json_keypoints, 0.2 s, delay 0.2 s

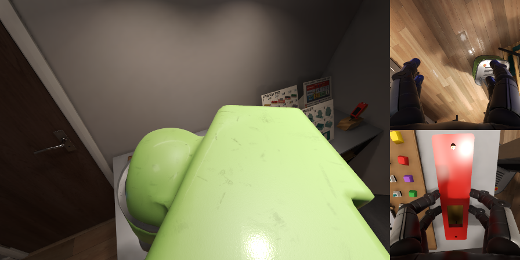R 130 -389 63, 0 1 -100, -37 93 0, 50, tips 18 -33 146, 18 33 146, -18 33 146, -18 -33 146. L 455 547 159, 0 0 -100, 0 -100 0, 126, tips 18 74 147, 18 -74 147, -18 -74 147, -18 74 147. Base. Head -85 40. Camera 39 -83 779, 7 -77 -64, -100 -9 0
{"right": {"points": [130.0, -389.2, 183.0, 143.0, -420.8, 62.8, 117.0, -356.3, 63.2], "thumb": [18.3, -32.8, 145.9], "index": [18.4, 32.8, 146.1], "middle": [-18.4, 32.8, 146.1], "ring": [-18.4, -32.8, 146.0]}, "left": {"points": [455.4, 547.4, 279.4, 455.2, 474.1, 159.5, 455.2, 620.2, 159.2], "thumb": [18.4, 74.0, 146.6], "index": [18.4, -74.1, 146.5], "middle": [-18.4, -74.1, 146.5], "ring": [-18.4, 74.1, 146.5]}, "base": [0.0, 0.0, 0.000], "head": [-1.484, 0.693]}

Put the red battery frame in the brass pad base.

{"right": {"points": [130.0, -389.2, 176.8, 140.2, -414.1, 56.7, 119.7, -363.2, 57.0], "thumb": [18.3, -9.3, 138.6], "index": [18.4, -1.7, 133.5], "middle": [-18.4, -1.7, 133.6], "ring": [-18.4, 1.8, 133.5]}, "left": {"points": [455.4, 547.0, 279.4, 455.3, 473.9, 159.5, 455.3, 620.0, 159.4]}, "base": [0.1, 0.0, 0.000]}
